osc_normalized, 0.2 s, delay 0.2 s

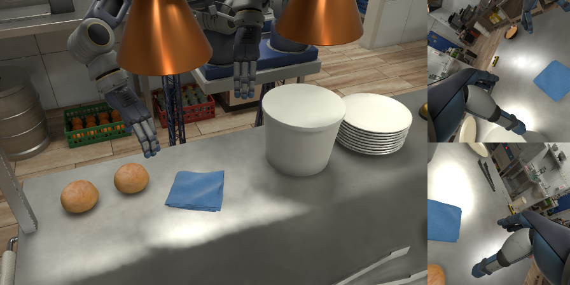R 708 -492 201, 0 0 -100, 91 42 0, 81, tips 12 -10 103, 18 85 105, 3 90 105, -10 90 102. L 678 -254 272, 0 0 -100, -91 42 -1, 81, tips 13 10 103, 18 -89 104, 3 -90 105, -11 -90 102. Camera 1358 -541 677, -75 24 -61, 33 95 -3

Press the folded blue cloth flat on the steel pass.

done
